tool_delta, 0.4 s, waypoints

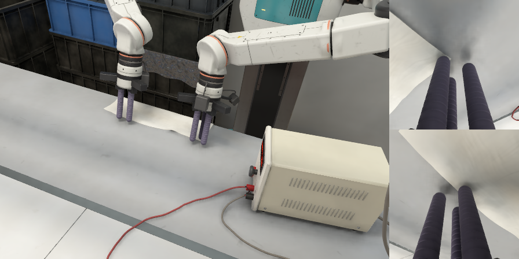R -162 551 751, -9 97 -23, 36 25 90, 21. L 56 551 666, -10 96 -25, 62 -13 -77, 21. Camera 569, 5 62 79, 100 -8 0

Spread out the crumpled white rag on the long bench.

R501440519501500500500 L449530519498497500501
